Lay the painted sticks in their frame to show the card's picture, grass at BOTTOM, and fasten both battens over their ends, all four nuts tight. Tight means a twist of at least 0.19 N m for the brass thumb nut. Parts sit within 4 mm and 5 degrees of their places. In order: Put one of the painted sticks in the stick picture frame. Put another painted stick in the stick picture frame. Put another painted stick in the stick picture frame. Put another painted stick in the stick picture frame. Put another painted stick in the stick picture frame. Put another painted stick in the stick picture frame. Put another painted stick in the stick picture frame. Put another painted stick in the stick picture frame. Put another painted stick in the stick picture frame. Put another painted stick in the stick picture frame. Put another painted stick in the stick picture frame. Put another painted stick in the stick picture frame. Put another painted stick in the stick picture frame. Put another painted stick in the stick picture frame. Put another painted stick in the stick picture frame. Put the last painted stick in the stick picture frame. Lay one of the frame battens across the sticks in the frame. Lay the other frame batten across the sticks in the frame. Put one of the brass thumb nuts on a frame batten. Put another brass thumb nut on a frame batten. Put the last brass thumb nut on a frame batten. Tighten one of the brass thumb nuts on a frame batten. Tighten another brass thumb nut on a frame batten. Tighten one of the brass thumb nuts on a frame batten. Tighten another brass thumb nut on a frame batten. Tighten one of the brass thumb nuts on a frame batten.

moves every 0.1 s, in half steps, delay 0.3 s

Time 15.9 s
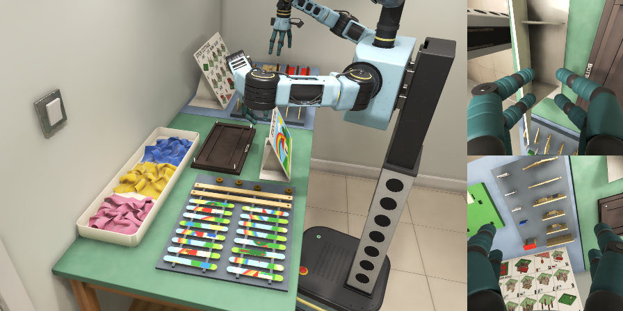C534 R551617646501600500453500412112t519434631i519566631m481566631r481434631e620594656 L522651545538592495409539515024t519520631i519480631m481480631r481520631e519593475

Re496500499 L468588487508508539500e503520480
L488590491507506535500e502526486
L498584493505504526500e502524494
L503566497504502516500
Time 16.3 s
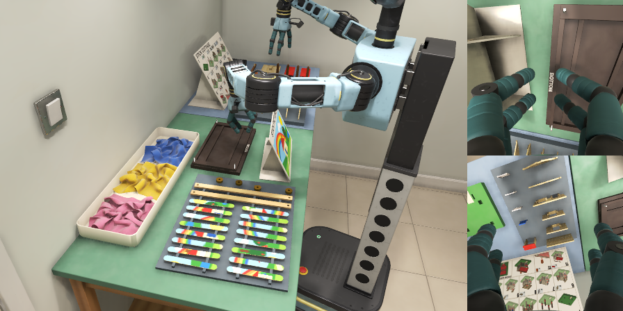C534 R550617646501600500453500412112t519434631i519566631m481566631r481434631e619594656 L509662542516599498403516520024t519520631i519480631m481480631r481520631e520594471

L504548499
L504526499
hold
L502502499
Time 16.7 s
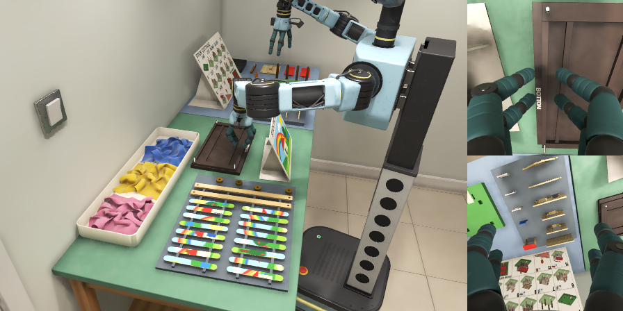C534 R551617646501600500453500412112t519434631i519566631m481566631r481434631e619594656 L508676541501600500403501523024t519520631i519480631m481480631r481520631e520598470

L502500499
hold
L502502499
L502516499
L502532499
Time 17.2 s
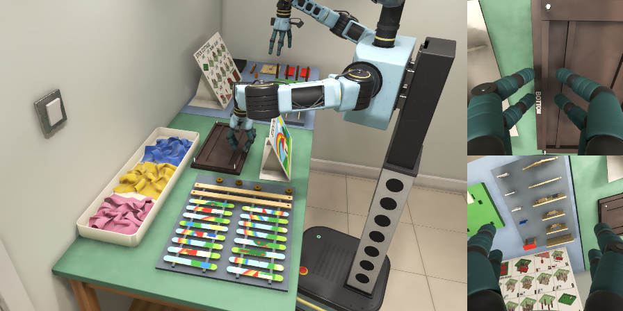C534 R551617646501600500453500412112t519434631i519566631m481566631r481434631e619594656 L508678541501600500403501523024t519520631i519480631m481480631r481520631e520599470

L502542499
L502544499501502502500
L503536497
L504524499
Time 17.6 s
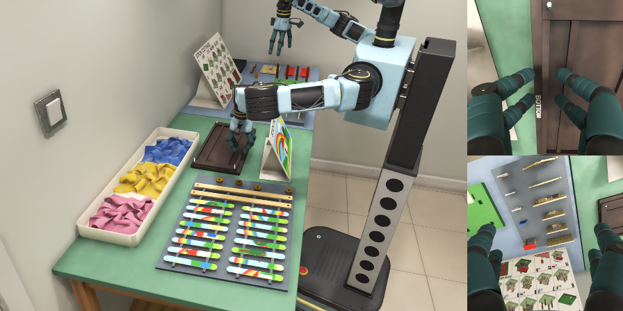C534 R551617646501600500453500412112t519434631i519566631m481566631r481434631e619594656 L508682541501600500403501523024t519520631i519480631m481480631r481520631e520600470

L504512499500500500500
hold
hold
hold
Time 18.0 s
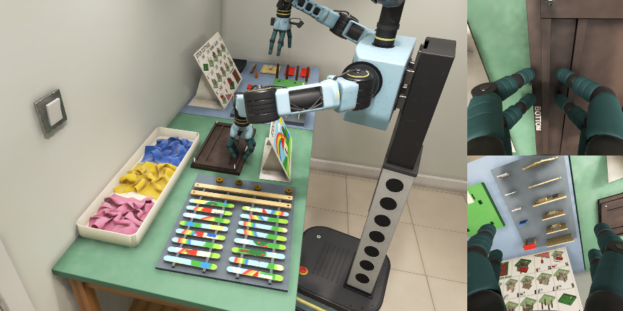C534 R551617646501600500453500412112t519434631i519566631m481566631r481434631e619594656 L508688541500600501403500523024t519520631i519480631m481480631r481520631e520603472

Lt500495500i500504500m500505500r500496500
L501500498
Lt500495500i500504500m500505500r500496500
Lt500495500i500504500m500505500r500496500
Lt500495500i500504500m500505500r500496500
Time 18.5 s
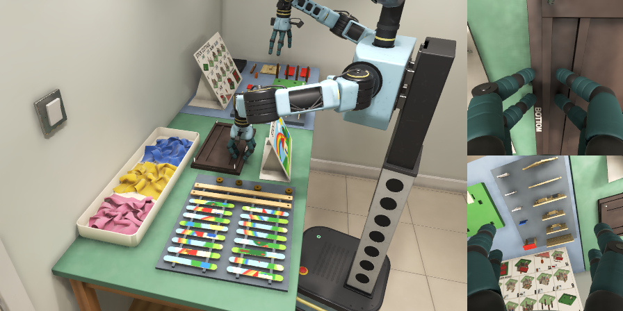C534 R551617646501600500453500412112t519434631i519566631m481566631r481434631e619594656 L508689541500600500403500523021t519518631i519482631m481482631r481519631e520603472

Lt500495500i500504500m500505500r500496500
Lt500499500i500504500m500505500r500496500
Li500504500m500505500r500496500
L506500500500498500500i500504500m500500499r500501500
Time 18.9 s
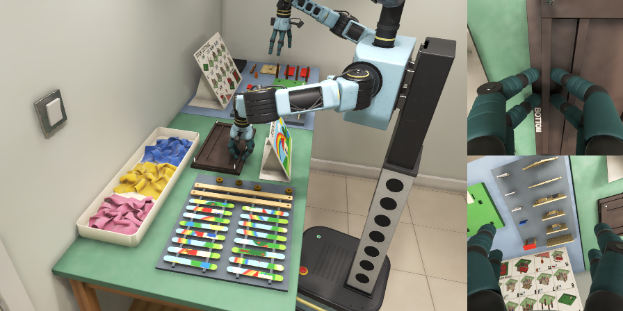C534 R551617646501600500453500412112t519434631i519566631m481566631r481434631e619594656 L508689541500600500403500523012t519513631i519485631m481487631r481515631e520603472

L508500500i500502500m500499499
L515500500500496500500t500489495i500512494m500514493r500485493
L523500498500494500500t500479490i500524487m500528485r500471485
L530500498500492500500t500473485i500532477m500535477r500463476
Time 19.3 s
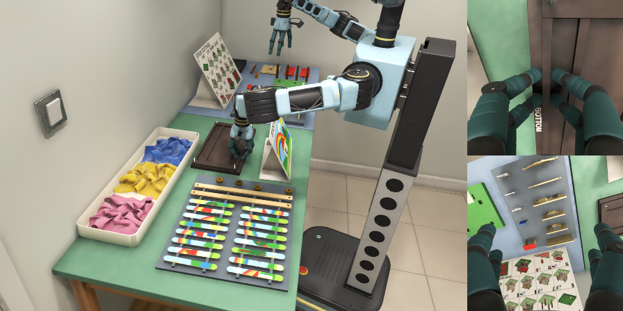C534 R551617646501600500453500412112t519434631i519566631m481566631r481434631e619594656 L508689541500600500403500523008t519514632i519489631m481489631r481514631e520603472

L534500499500492500500i500531479
L532500498501492498500i500530479m500532478
L528500497i500529480r500464476
L521500498500496500500m500531479
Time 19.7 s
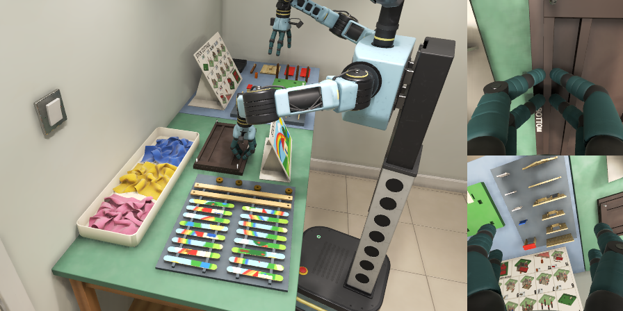C534 R550617646501600500453500412112t519434631i519566631m481566631r481434631e619594656 L511689541500600501402500519004t519513631i519493629m481493630r481513631e520603471

hold
hold
Lt500481490i500522485m500524483r500471482
Lt500480489i500523483m500525482r500470480
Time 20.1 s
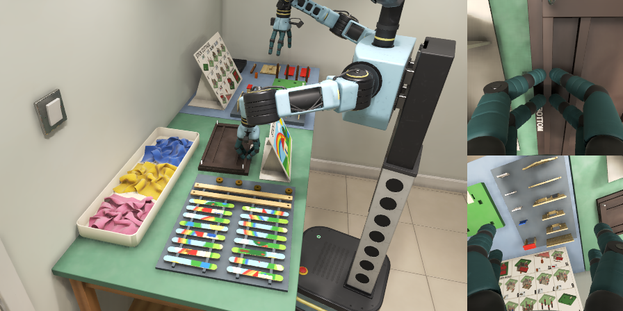C534 R550617646501600500453500412112t519434631i519566631m481566631r481434631e619594657 L515688541500600501401500516002t519512631i519495628m481494629r481513631e520604471

Lt500502501i500496502m500497502r500500501
L505508497i500495503m500496502r500501501
L503506497t500505501i500491503m500491503r500504501
L501502498t500508501i500488503m500487502r500507501
L499496498t500508502i500488502m500487502r500508502
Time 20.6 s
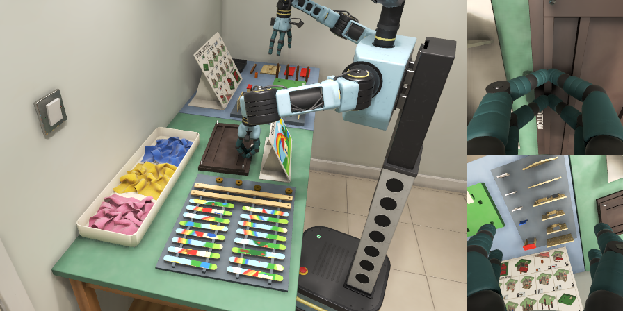C534 R551617646501600500453500412112t519434631i519566631m481566631r481434631e619594656 L515688541499600501401499516000t519508629i519498627m481498628r481509629e520603471

L497486495t500508502i500492501m500491501r500508502
L496474491t500505501r500507501
L496464478t500501500r500503500
L489460458500502500500r500501500
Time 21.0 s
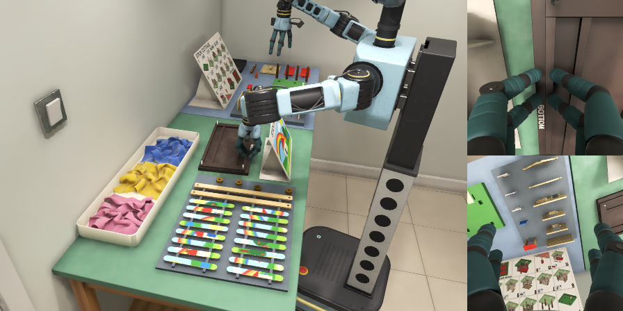C534 R551617646501600500453500412112t519434631i519566631m481566631r481434631e619594656 L515687541500600501401500516012t519515630i519486631m481487631r481513630e520603471

L476464427500510500500r500499500e522476434
L464474397500520500500
L457484378499532498500
L455490369499542498500
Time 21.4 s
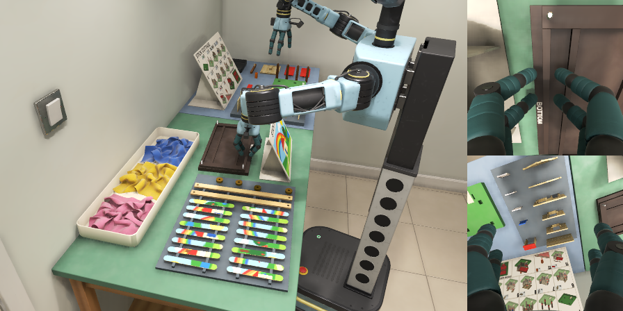C534 R551617646501600500453500412112t519434631i519566631m481566631r481434631e619594656 L514682538500600501401500516020t519518631i519483631m481482631r481519631e521601466

L455494368498548499500
L456494366498552501500
L454496365498552501500
L451498366498552501500
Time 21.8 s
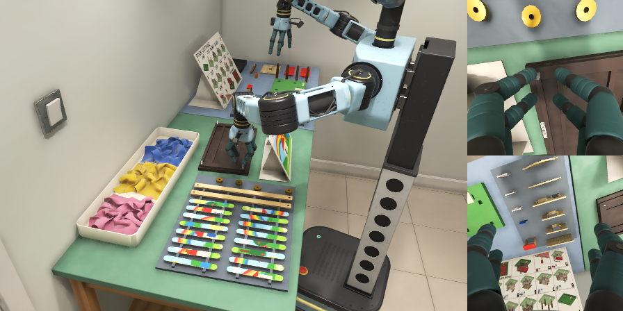C534 R551617646501600500453500412112t519434631i519566631m481566631r481434631e619594656 L506678518501600501406500533019t519518631i519482631m481482631r481518631e530599449

L451500366498552501500
L451500367498552499500
L453500369500552500500
L453502369499552502500
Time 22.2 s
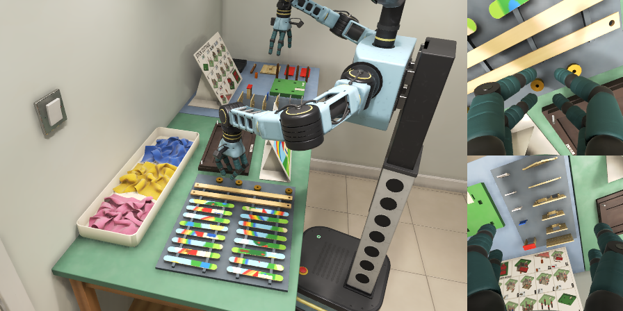C534 R551617646501600500453500412112t519434631i519566631m481566631r481434631e619594656 L498677494501600501421500562019t519518631i519482631m481482631r481518631e542599435

L453502369499554502500
L453498367498554501500
L453498367498552501500
L455500368498552501500
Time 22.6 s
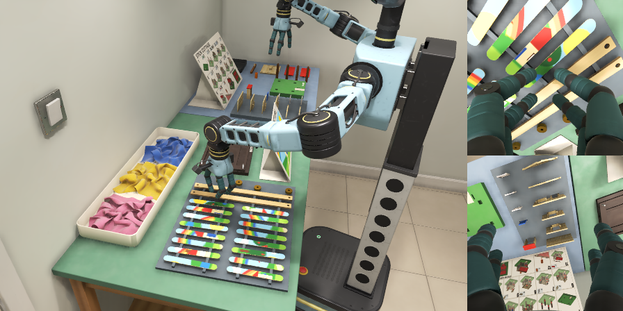C534 R550617646501600500453500412112t519434631i519566631m481566631r481434631e619594656 L489678470501600501445500584019t519518631i519482631m481482631r481518631e550600429

L453500369498552501500
L453500367498552501500
L456498374497550503500
L460498388499546504500
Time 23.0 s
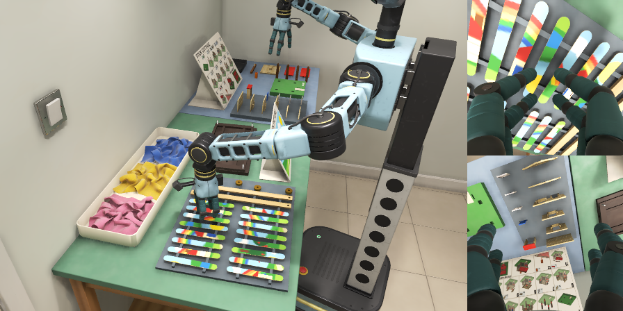C534 R550617646501600500453500412112t519434631i519566631m481566631r481434631e619594656 L480678445502600501476500597019t519518631i519482631m481482631r481518631e552600428

L468498411497538503500e445504541
L476498435498528501500
L486496461498516501500
L493498481
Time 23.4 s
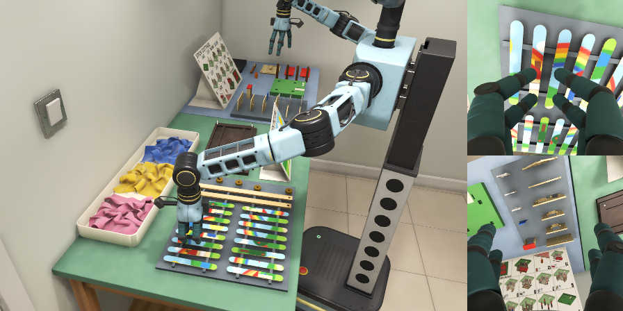C534 R550617646501600500453500412112t519434631i519566631m481566631r481434631e619594656 L472678422501600501507499600019t519518631i519482631m481482631r481518631e545600433

L500498494498502501500
hold
hold
hold
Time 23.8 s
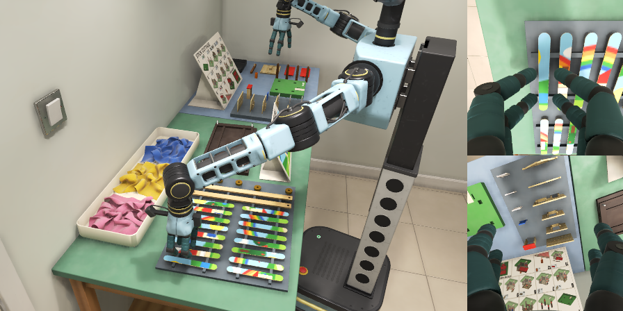C534 R550617646501600500453500412112t519434631i519566631m481566631r481434631e620593657 L469678413501600501520499598019t519518631i519482631m481482631r481518631e538602439

hold
hold
L503498505
hold
hold
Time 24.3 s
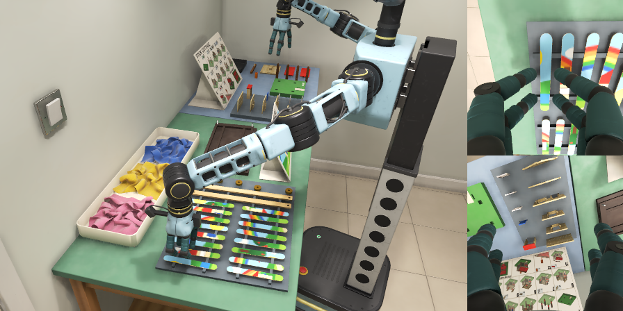C534 R550617646501600500453500412112t519434631i519566631m481566631r481434631e620593657 L469678413501600500520500598019t519518631i519482631m481482631r481518631e538602439

L503496503
hold
hold
L509518498
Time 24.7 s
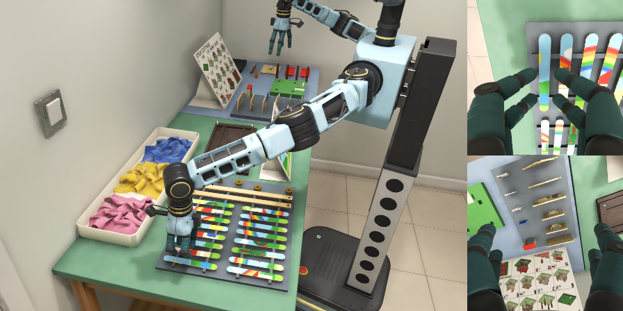C534 R550617646501600500453500412112t519434631i519566631m481566631r481434631e620593657 L469678414501600500520500598019t519518631i519482631m481482631r481518631e538602439

L514540495500502500500
L514550495
L509546496
L504534499
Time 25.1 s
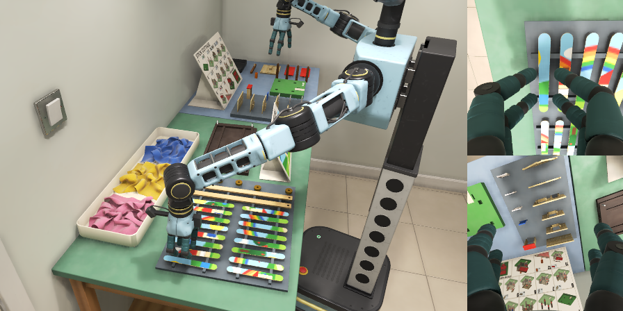C534 R550617646501600500453500412112t519434631i519566631m481566631r481434631e620593657 L469680414501600500520500598019t519518631i519482631m481482631r481518631e539602439

L502522501
L504510501
hold
hold
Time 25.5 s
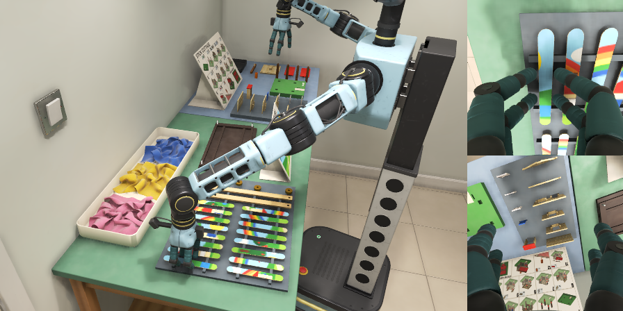C534 R550617646501600500453500412112t519434631i519566631m481566631r481434631e620593657 L470688413501600500521500598019t519518631i519482631m481482631r481518631e537606441

hold
L502498501t500495500i500505500m500505500r500495500
hold
Lt500495500m500505500r500495500
Lt500499500i500501500m500501500r500499500
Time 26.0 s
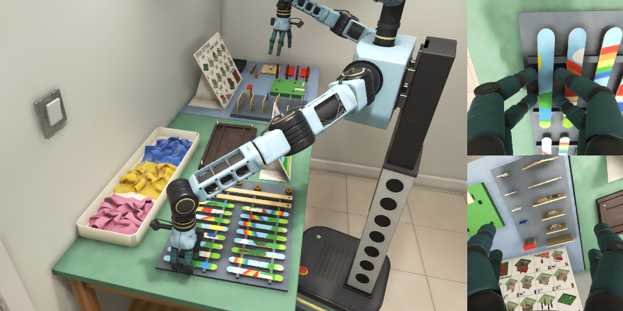C534 R550617646501600500453500412112t519434631i519566631m481566631r481434631e620593657 L471689413501600500521500598019t519518631i519482631m481482631r481518631e536607442

Lt500495498i500509497m500509497r500492497
Lm500509496
Lt500493497i500510496m500510496r500490496
L504492501t500495498i500507497r500492497
L504488501t500496499i500505498m500505498r500494498
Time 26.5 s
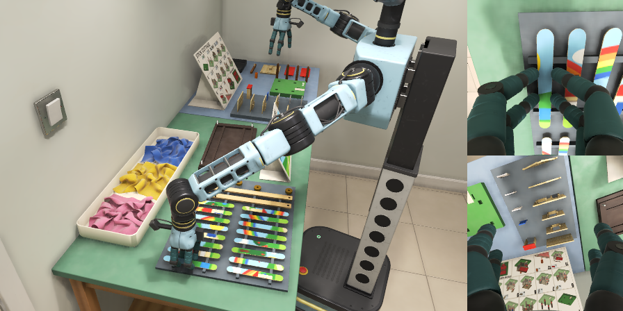C534 R550617646501600500453500412112t519434631i519566631m481566631r481434631e620593657 L470689413501600500521500598013t519514631i519485631m481485632r481514631e536607442

L503480503t500497499i500506498m500506498r500494498
L504472509t500496499i500507497m500507497r500492497
L505468520t500495498i500508496m500508496r500491496
L509464529i500509496m500510496r500490496
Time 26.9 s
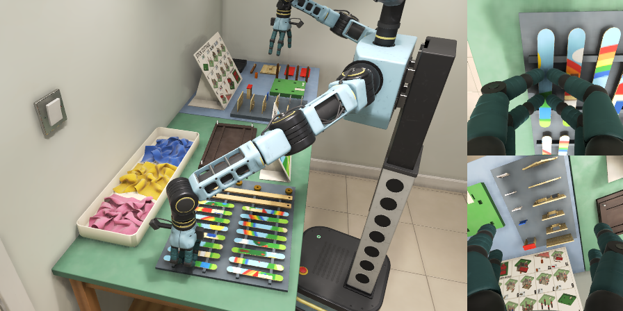C534 R550617646501600500453500412112t519434631i519566631m481566631r481434631e620593657 L470688413501600500521500598002t519509629i519491629m481491629r481509629e536606441

L511468544t500494497i500511495m500511495r500489495
L511472559t500493497i500512495m500512495r500487494
L512478578t500492496i500513494m500513494r500486493
L515482591t500491496i500514493m500514493r500485492
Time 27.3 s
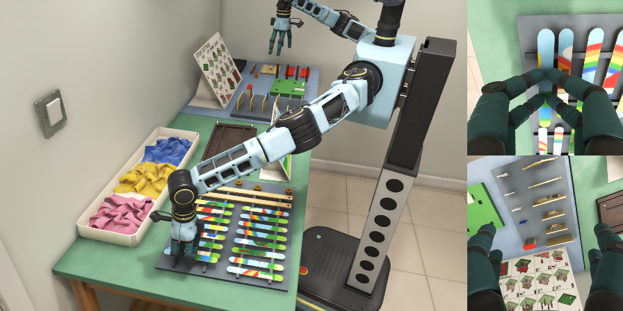C534 R550617646501600500453500412112t519434631i519566631m481566631r481434631e620593657 L471683416501600500521500598001t519509630i519492629m481492629r481509630e540602437

L517486604500498500500i500515492m500516492r500484492
L518488615t500490495i500517491m500517491r500483491
L518490625t500489494i500518490m500518490r500481490
L520492630
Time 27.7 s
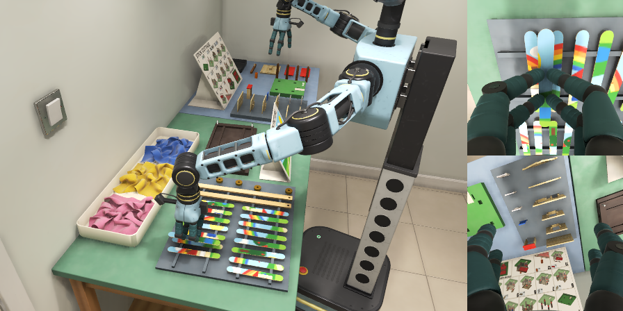C534 R550617646501600500453500412112t519434631i519566631m481566631r481434631e620593657 L472679428501600499521501598001t519509629i519492629m481492629r481509630e545599433

L521492628t500487494i500520489m500520489r500479489
L523492627502498499500
L523494627t500486493i500521487m500522487r500478487
L525494629
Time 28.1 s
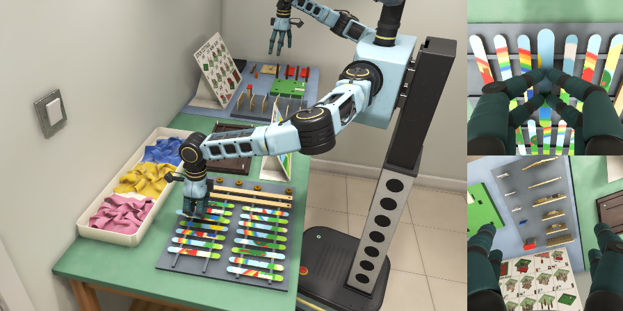C534 R550617646501600500453500412112t519434631i519566631m481566631r481434631e619593657 L475678450500600498520501598001t519509629i519492629m481492629r481509630e546599432

L524494631t500487493i500521488m500521488e457498536
L522496632502498501500e452496545
L520496632t500487494i500520489r500479488e448496554
L518496631
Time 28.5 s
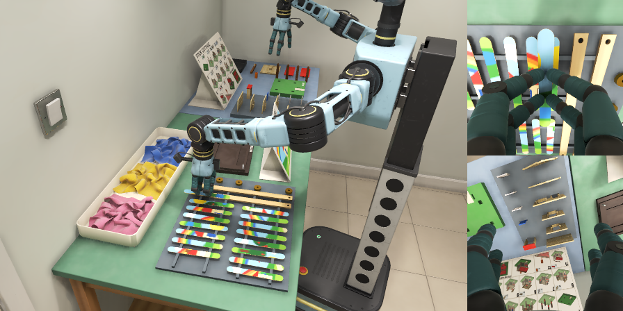C534 R550617646501600500453500412112t519434631i519566631m481566631r481434631e620593657 L479677473501600499519501598001t519509629i519492629m481492629r481509630e542599435

L517496629
L517498629
L520500630502498501500
L522502631
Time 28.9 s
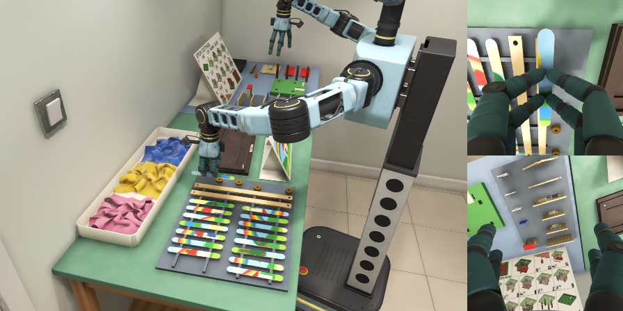C534 R550617646501600500453500412112t519434631i519566631m481566631r481434631e620593657 L482676497500600499518501598001t519509629i519492629m481492629r481509630e533599444

L524502631e459506597
L522502631m500520489e463500606
L523500629500498500500e470504608
L522500624e482510605
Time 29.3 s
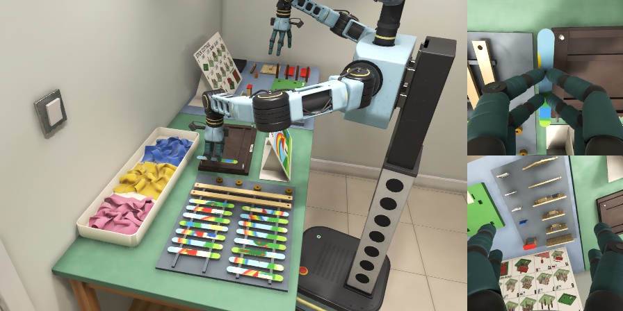C534 R550617646501600500453500412112t519434631i519566631m481566631r481434631e620593657 L485676521500600499517501598001t519509629i519492629m481492629r481509630e524600459

L523500622e490512605
L525500623e497510611
L523504620
L520500617502498501500
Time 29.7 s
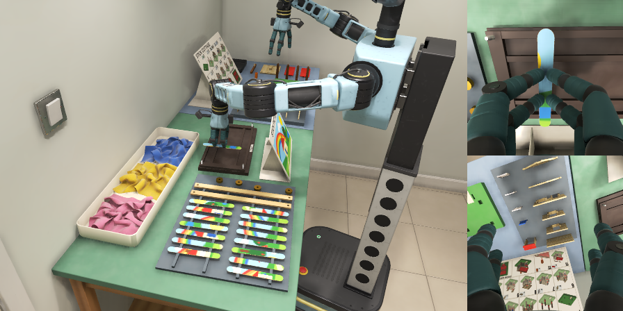C534 R551617646501600500453500412112t519434631i519566631m481566631r481434631e620593657 L488677542501600499517501599001t519509629i519492629m481492629r481509630e518601478

L519502607
L516502593
L513502580
L510502569503500503500
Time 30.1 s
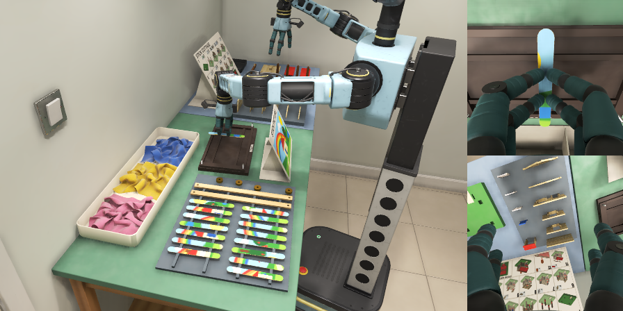C534 R551617646501600500453500412112t519434631i519566631m481566631r481434631e620593657 L492678567502600498516501599001t519509629i519492629m481492629r481509630e519603498

L508502556
L507500543
L506500524
hold
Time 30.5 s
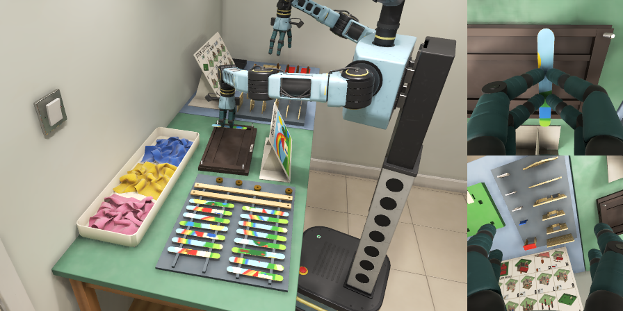C534 R551617646501600500453500412112t519434631i519566631m481566631r481434631e620593657 L494678584502600499515501599001t519509629i519492629m481492629r481509630e524605515

hold
L499498496
hold
hold
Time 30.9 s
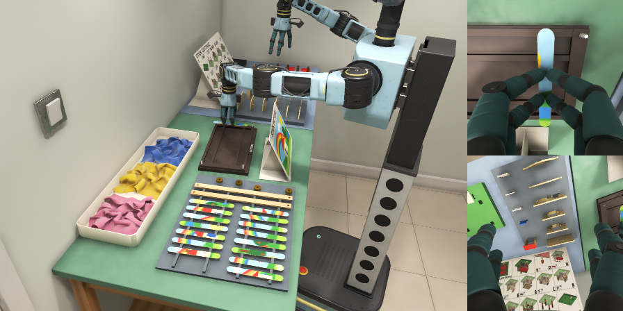C534 R551617647501600500453500412112t519434631i519566631m481566631r481434631e620593657 L495678590501600499515500599001t519509629i519492629m481492629r481509630e527606521

hold
hold
L502500494
L500500492
hold
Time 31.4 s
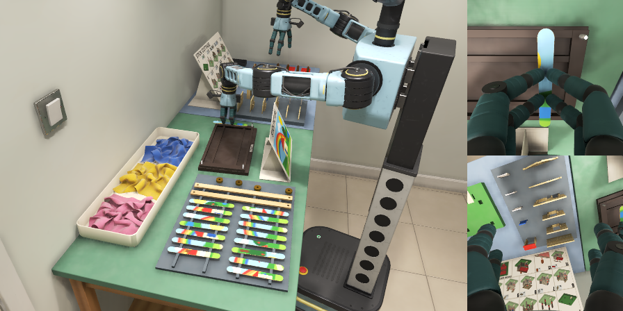C534 R551617646501600500453500412112t519434631i519566631m481566631r481434631e620593657 L495678590501600500515500599001t519509629i519492629m481492629r481509630e527606521

hold
L501498496
hold
hold
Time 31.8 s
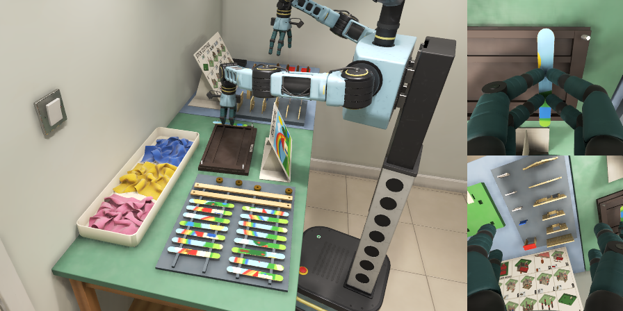C534 R551617646501600500453500412112t519434631i519566631m481566631r481434631e620593657 L495678589501600500515500599001t519509629i519492629m481492629r481509630e527606521

L506506514506498508500
L513512528514498518500
L517520528519498522500
L519522515520498518500
L516520502513498512500t500488494i500519489r500480489
L515514498
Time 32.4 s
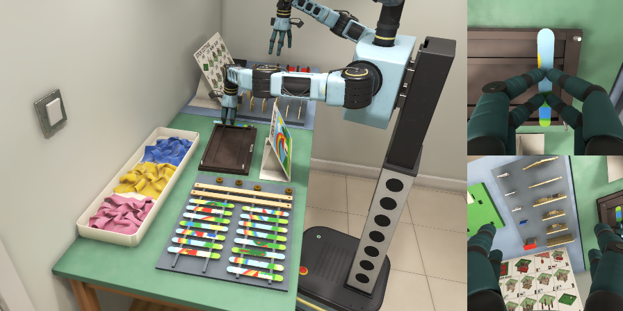C534 R551617646501600500453500412112t519434631i519566631m481566631r481434631e620593657 L496680593494600504515497599001t519509629i519492629m481492629r481509630e526606520

L513508497503500503500
L513504497
L512500495502500499500
L510500494504500495500
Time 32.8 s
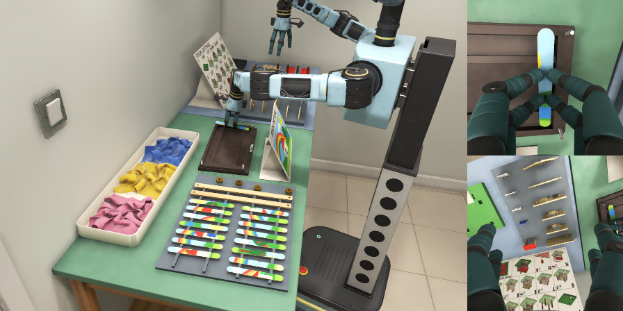C534 R551617646501600500453500412112t519434631i519566631m481566631r481434631e620593657 L498683594487598511514490599001t519509629i519492629m481492629r481509630e524607516

L506502493508500492500
L502506494511502489500m500519489
L501506496t500492496i500514493m500514493r500486493
Lt500500499i500502499m500502499r500497499
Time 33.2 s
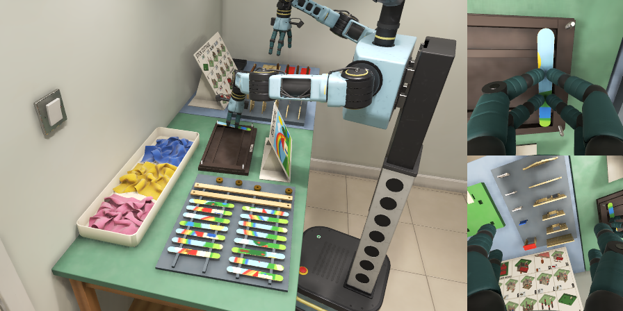C534 R551617646501600500453500412112t519434631i519566631m481566631r481434631e620593657 L500684594488598513514488598001t519509629i519492629m481492629r481509630e524607515

Lt500505501i500494501m500494501r500505501
Lt500506502i500493502m500493502r500507502
Lt500506502i500492502m500492502
L501500496503500497500i500496501m500496501r500504501
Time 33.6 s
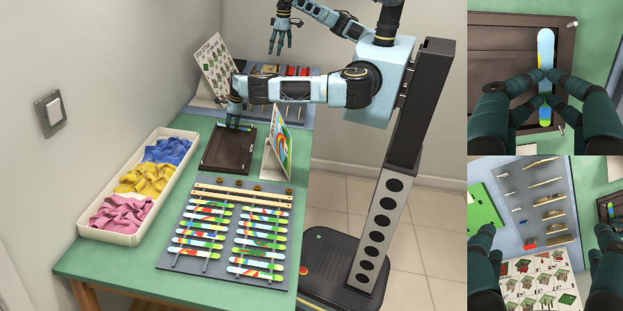C534 R551617646501600500453500412112t519434631i519566631m481566631r481434631e620593657 L500685594492598518514483598002t519509629i519492629m481492629r481509630e523608512

L497504495509502488500t500501500
L495508496516504479500
L494508498515504481500
L499506504509502488500
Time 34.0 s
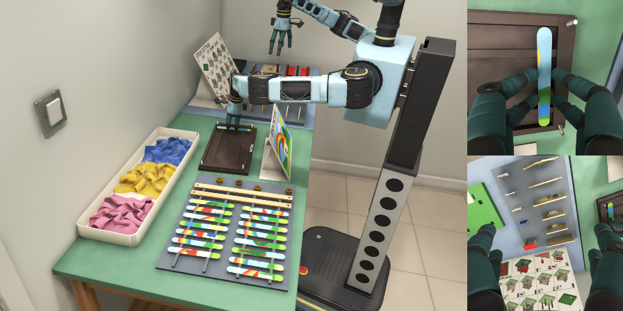C534 R551617646501600500453500412112t519434631i519566631m481566631r481434631e620593657 L500685594494598519514482597015t519515631i519485631m481485631r481515631e523609512

L500500506505500495500
L502498507
hold
hold
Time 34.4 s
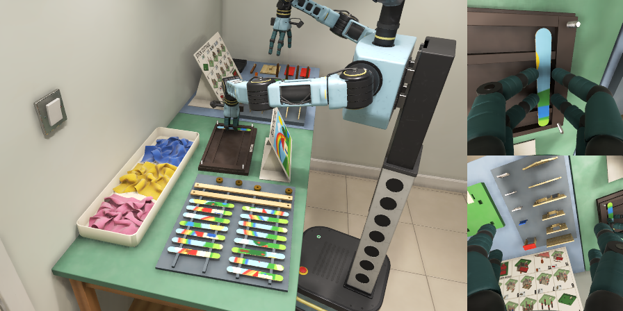C534 R551617646501600500453500412112t519434631i519566631m481566631r481434631e620593657 L499687594504596526514474595014t519515631i519485631m481485631r481515631e523612510

L501492496
L502484494
L501474490
L501470482
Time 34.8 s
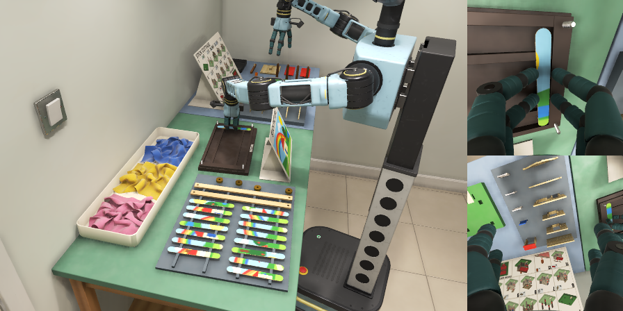C534 R551617646501600500453500412112t519434631i519566631m481566631r481434631e620593657 L499687595504596527513473595014t519515631i519485631m481485631r481515631e523612511

L497466458500498500500
L494468430498490499500
L492476394498472499500
L488482368496452499500t500502500i500498500m500498500r500502500
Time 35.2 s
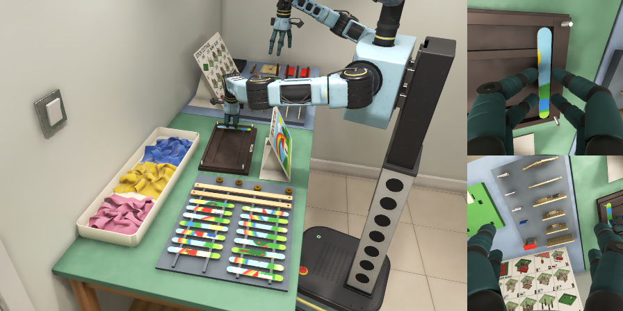C534 R551617646501600500453500412112t519434631i519566631m481566631r481434631e620593657 L499682593504596527513473595014t519515631i519485631m481485631r481515631e522610508

L484488353495430496500
L484490346491412495500i500498500m500498500e504470381
L485492342491402494500
L485494341489398493500
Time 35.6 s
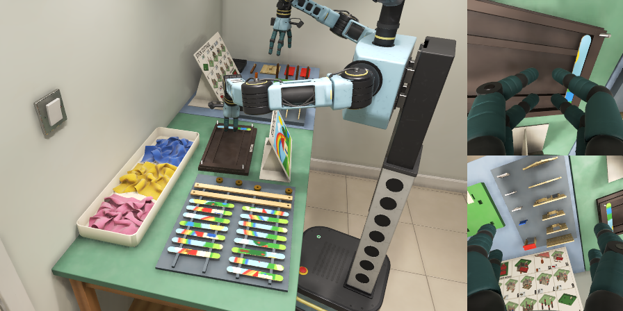C534 R551617646501600500453500412112t519434631i519566631m481566631r481434631e620593657 L497678574498597526494474596016t519516631i519484631m481484631r481516631e518606491

L484498340489398493500
L482500339492398492500
L482500338492398492500
L485500336494396490500
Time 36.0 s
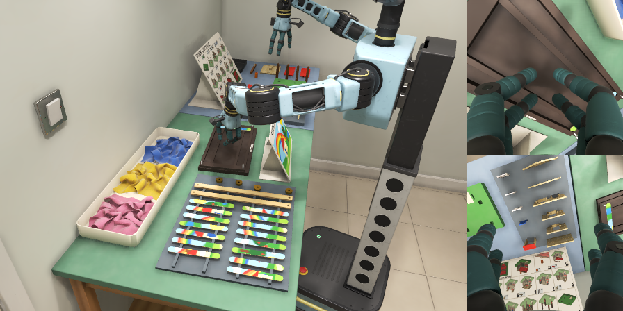C534 R551617646501600500453500412112t519434631i519566631m481566631r481434631e620593657 L494676546488598517439479576018t519517631i519483631m481483631r481517631e521601468

L485500341494396490500
L484502344497396489500
L484500346499398489500
L484500344501398490500
